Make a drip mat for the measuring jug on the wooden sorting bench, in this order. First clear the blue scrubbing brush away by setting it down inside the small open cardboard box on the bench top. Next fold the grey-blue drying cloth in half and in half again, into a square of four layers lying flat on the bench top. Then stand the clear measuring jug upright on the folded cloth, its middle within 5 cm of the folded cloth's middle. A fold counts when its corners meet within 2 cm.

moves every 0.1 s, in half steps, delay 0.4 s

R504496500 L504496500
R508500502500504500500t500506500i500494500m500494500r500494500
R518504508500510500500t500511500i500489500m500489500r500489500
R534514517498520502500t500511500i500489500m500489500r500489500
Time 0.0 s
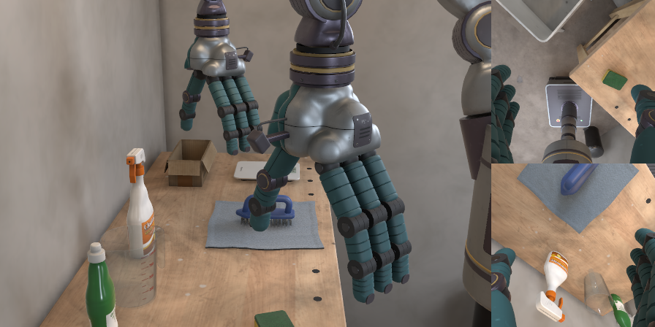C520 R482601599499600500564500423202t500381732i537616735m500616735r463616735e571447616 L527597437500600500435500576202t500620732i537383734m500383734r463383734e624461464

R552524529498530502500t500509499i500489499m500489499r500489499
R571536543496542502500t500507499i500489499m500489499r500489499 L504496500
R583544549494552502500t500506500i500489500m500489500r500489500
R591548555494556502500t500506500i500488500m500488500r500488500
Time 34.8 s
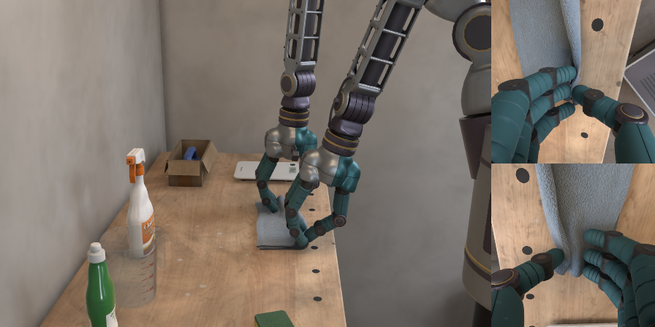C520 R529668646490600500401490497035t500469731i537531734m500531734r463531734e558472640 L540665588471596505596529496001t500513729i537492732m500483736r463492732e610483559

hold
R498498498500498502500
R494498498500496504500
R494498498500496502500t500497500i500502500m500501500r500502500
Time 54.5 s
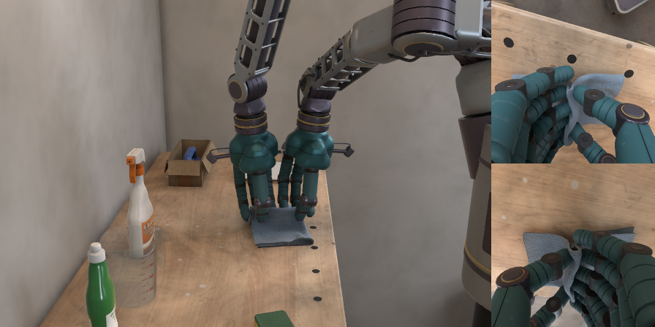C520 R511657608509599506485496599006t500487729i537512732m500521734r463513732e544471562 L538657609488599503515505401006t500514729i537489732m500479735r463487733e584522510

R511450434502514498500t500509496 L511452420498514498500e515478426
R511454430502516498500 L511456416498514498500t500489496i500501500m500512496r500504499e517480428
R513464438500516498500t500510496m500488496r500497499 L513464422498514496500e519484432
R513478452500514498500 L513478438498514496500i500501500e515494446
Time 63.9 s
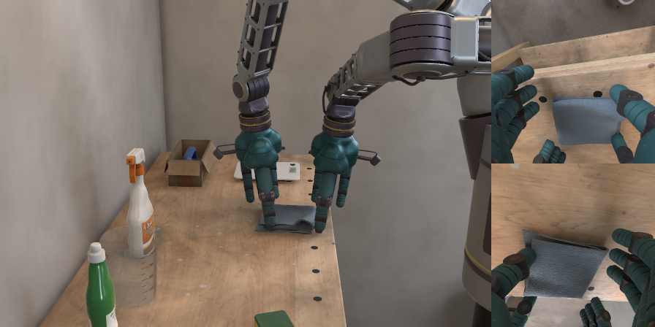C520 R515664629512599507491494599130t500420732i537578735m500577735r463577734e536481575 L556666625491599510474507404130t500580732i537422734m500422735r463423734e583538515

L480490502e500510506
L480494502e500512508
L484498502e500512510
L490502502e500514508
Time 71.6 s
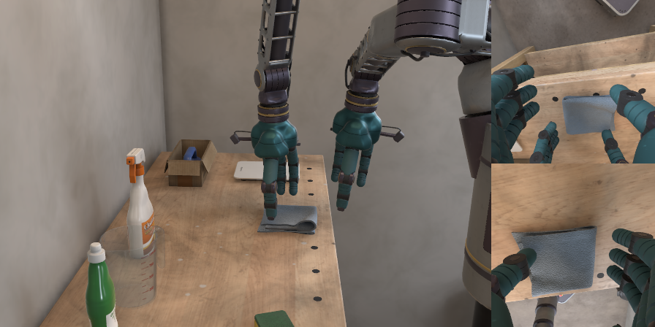C520 R523661633504600503522496597130t500420732i537578735m500577735r463577734e540472588 L570650623491599510474507404130t500581732i537422734m500422735r463423734e583526511

R484496488504482490500 L444512507496498496500t500493500i500505500m500505500r500505500
R482496488504478488500 L430518509494498494500t500503500i500503500m500502500r500503500e499540540
R480496486504476486500 L424522513494498496500t500497500i500504500m500505500r500506500
R482496486504476488500 L432526509494498498500t500500499i500501500m500501500r500500501
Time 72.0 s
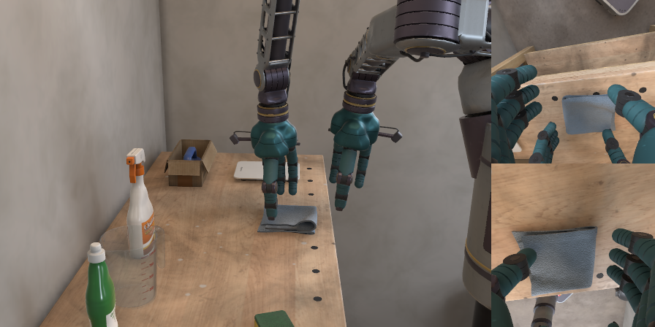C520 R522661633506600504518495598130t500420732i537578735m500577735r463577734e539473583 L568651624492599509474506404113t500573732i537432734m500431735r463432734e583527512

R484496488504480488500 L446524507496498500500t500492499i500503500m500503499r500502500
R490496492502486490500 L464520505498500502500t500499500i500499500m500499500r500499500
R496496494502490494500 L478514502498500504500t500499500
R500496496500494498500 L492516500
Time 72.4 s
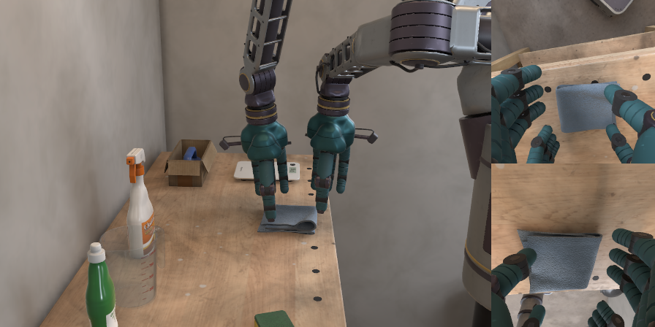C520 R518660630513599508501492600130t500420732i537578735m500577735r463577734e537479571 L553656626498600504475503403106t500570732i537436734m500436735r463436734e583535521

L500520500
L504520500506500504500e498522488
L502516498510500502500t500497500i500503500m500503500r500503500e496526478
L502510492510500500500i500501500m500501500r500501500e496522474
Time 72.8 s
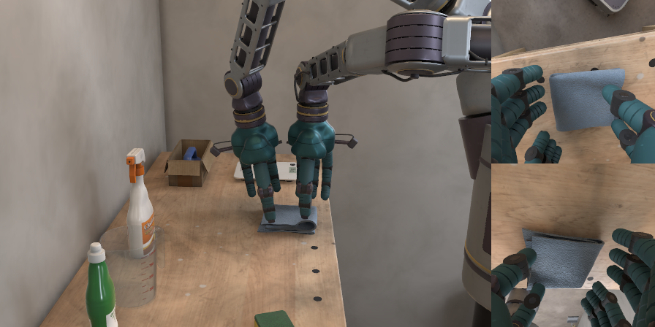C520 R515660628518598511491491599130t500420732i537578735m500577735r463577734e536483566 L545661627500600501475501403102t500567732i537437734m500436735r463436734e584539527

L500500490t500493500i500504500m500504500r500504500e498514480
L502498492506500498500t500496500i500504500m500504500r500504500e498514484
L502498492t500495500i500505500m500505500r500505500
L502498490504500498500t500495500i500505500m500505500r500505500
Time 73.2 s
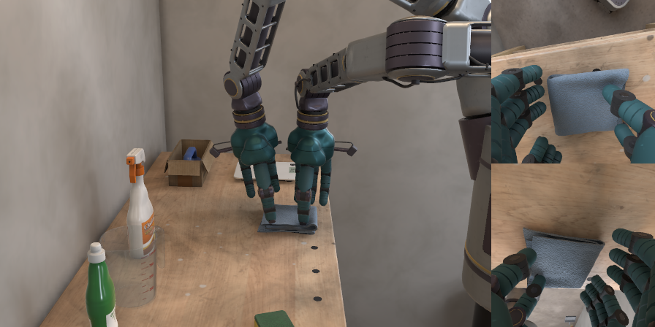C520 R515660628518598510491491599130t500420732i537578735m500577735r463577734e536483566 L545665626499600505476504403101t500566732i537437734m500437735r463437734e583542522

L502498490504500500500t500495500i500505500m500505500r500505500
L500498492t500495500i500505500m500505500r500505500
L502498492t500495500i500505500m500505500r500505500
R502496500 L502498494t500496500i500505500m500505500r500505500
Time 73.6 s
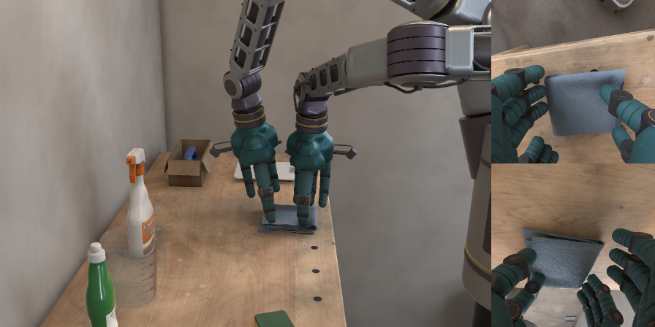C520 R515660628518598510491491599130t500420732i537578735m500577735r463577734e536483566 L545665625499600508476508403092t500561732i537441734m500441735r463441734e583542518

L502500496498500500500t500496501i500505500m500505500r500505500
L502502500492500502500t500499500i500501500m500501500r500501500
L504506502486500504500t500493499i500503499m500504499r500504499
L504506504484500504500t500487498i500507499m500507499r500507499
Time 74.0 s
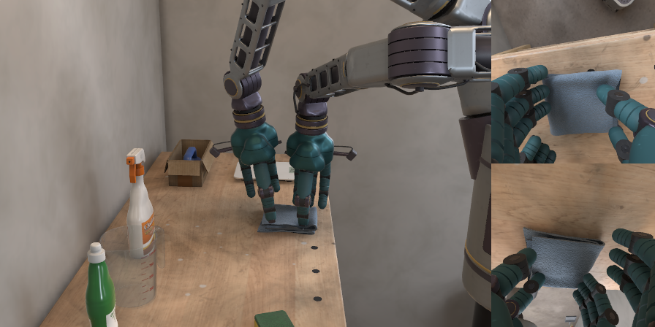C520 R515660628518598510491491599130t500420732i537578735m500577735r463577734e536483566 L544665623499600509476509403080t500555731i537447734m500446735r463446735e583542516

L504506504486500504500t500483497i500509499m500509499r500509499
L504502502492500502500i500508499m500509499r500508499
Lt500493499i500505500r500506500
Lt500498501i500504500m500505500r500505500
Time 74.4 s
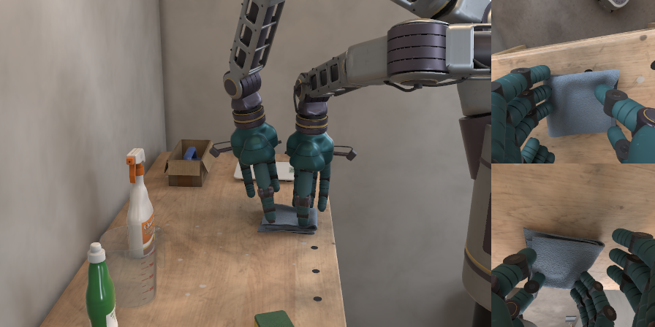C520 R515660628518598510491491599130t500420732i537578735m500577735r463577734e536483566 L544666623498600502475502403073t500551731i537451734m500450735r463450734e583541524

Lt500501502i500502501
Lt500502502
Lr500501501
L504500500492498502500t500502501
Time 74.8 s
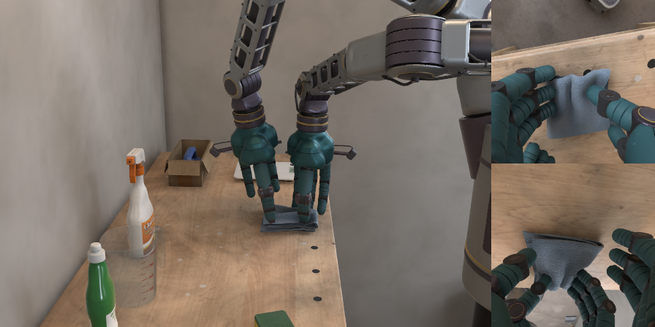C520 R515660628518598510491491599130t500420732i537578735m500577735r463577734e536483566 L544667623497600498475497403051t500537729i537459733m500458733r463458733e584540527

L504498500484498504500t500502501m500501501
L506494504478500506500
L506492506472500508500e521504590
Re494512492 L506492506472498508500i500501500r500501500e528508598
